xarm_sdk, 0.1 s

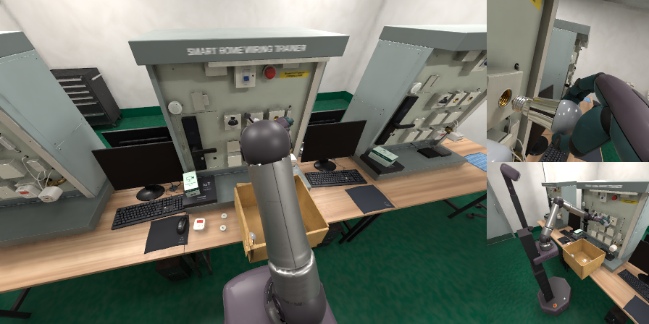R 680 -199 517, 49 -56 -67, -2 -77 63, 48, tips 15 15 124, 24 78 125, 7 79 125, -10 42 56, -22 42 51. Base. Head -12 43. Camera 24 137 950, 71 -15 -68, -20 -98 0
arm.set_servo_cartesian([679.5, -199.4, 516.9, 136.4, -23.3, 18.9])
arm.set_gripper_position(426)
arm.move_thumb(15.0, 15.4, 124.4)
arm.move_index(23.5, 78.3, 125.0)
arm.move_middle(6.7, 78.8, 124.9)
arm.move_ring(-9.7, 42.2, 55.8)
arm.move_little(-22.2, 41.6, 50.7)
base.move(0.0, 0.0, 0.0)
head.move(-11.6, 43.0)

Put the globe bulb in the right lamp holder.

arm.set_servo_cartesian([681.8, -199.7, 517.3, 136.4, -23.4, 19.0])
arm.set_gripper_position(295)
arm.move_thumb(16.1, 36.8, 120.4)
arm.move_index(22.4, 67.3, 123.3)
arm.move_middle(6.4, 66.8, 122.2)
arm.move_ring(-9.8, 42.4, 55.7)
arm.move_little(-21.9, 41.6, 50.6)
